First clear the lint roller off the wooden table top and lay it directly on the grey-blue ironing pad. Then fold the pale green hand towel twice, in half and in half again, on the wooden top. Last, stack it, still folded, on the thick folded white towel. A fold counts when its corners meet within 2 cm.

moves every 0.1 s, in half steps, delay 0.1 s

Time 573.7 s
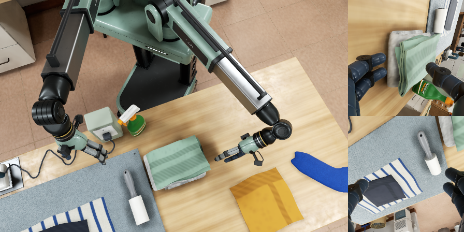C570 R425706292508596472599489493107t500437646i512562647m488562647e419655333 L543748299425560472444420479055t500537645i512464647m488464647e573710335

L425438500509500475500
L393464495508500477500
L369488489507500480500
L362500488507500480500
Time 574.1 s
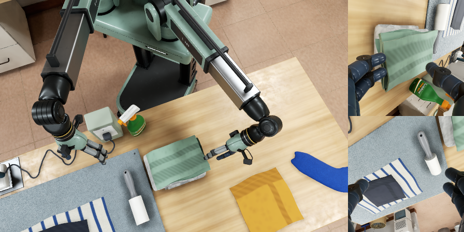C570 R425706292508596472599489493107t500437646i512562647m488562647e419655333 L530739299434571476433430475055t500537645i512464647m488464647e559696335

L360504489507500480500
L360506489506500483500
L360506489506500483500
L359506487506500483500
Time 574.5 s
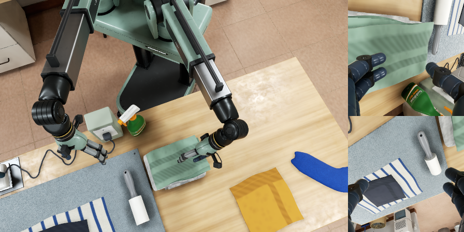C570 R425706292508596472599489493107t500437646i512562647m488562647e419655333 L506741297443579479426439472055t500537645i512464647m488464647e535693333

L362506488506500483500
L366508488506500483500
L382508490505500485500
L402510491504500488500
